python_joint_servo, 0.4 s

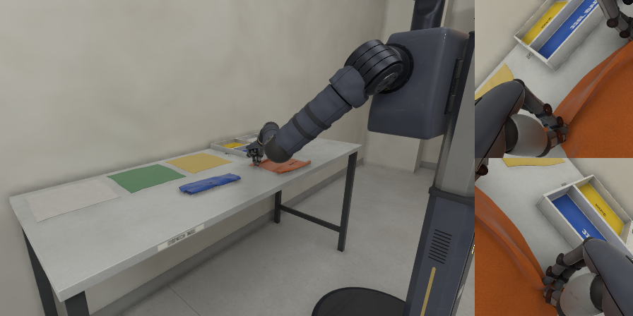R joints 81 18 -120 59 78 -23 32, 684 -94 817, 0 0 -100, 90 44 0, 0, tips 15 42 122, 23 54 125, 6 53 124, -10 42 56, -22 42 51. L joints 40 18 -52 78 14 -58 42, 646 85 817, 10 -1 -99, -99 13 -10, 0, tips 16 -40 125, 24 -45 124, 9 -50 126, -9 -41 59, -21 -40 53. Torso joints 735. Base. Camera -277 908 1211, 76 -58 -29, -61 -80 0
right.servo_j([1.410, 0.313, -2.086, 1.028, 1.359, -0.407, 0.553])
right.gripper.move(0.000)
right.move_thumb(0.015, 0.042, 0.122)
right.move_index(0.023, 0.054, 0.125)
right.move_middle(0.006, 0.053, 0.124)
right.move_ring(-0.010, 0.042, 0.056)
right.move_little(-0.022, 0.042, 0.051)
left.servo_j([0.704, 0.321, -0.914, 1.359, 0.251, -1.017, 0.725])
left.gripper.move(0.000)
left.move_thumb(0.016, -0.040, 0.125)
left.move_index(0.024, -0.045, 0.124)
left.move_middle(0.009, -0.050, 0.126)
left.move_ring(-0.009, -0.041, 0.059)
left.move_little(-0.021, -0.040, 0.053)
torso.move(0.735)
base.move(0.000, 0.000, 0.000)

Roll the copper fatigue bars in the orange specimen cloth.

right.servo_j([1.435, 0.325, -2.076, 1.055, 1.362, -0.430, 0.555])
right.move_thumb(0.017, 0.053, 0.118)
right.move_index(0.022, 0.048, 0.123)
right.move_middle(0.006, 0.048, 0.122)
right.move_little(-0.021, 0.042, 0.051)
left.servo_j([0.743, 0.311, -0.905, 1.352, 0.312, -1.080, 0.689])
left.move_thumb(0.016, -0.060, 0.117)
left.move_index(0.021, -0.039, 0.122)
left.move_middle(0.006, -0.040, 0.121)
left.move_ring(-0.010, -0.042, 0.056)
left.move_little(-0.021, -0.041, 0.051)
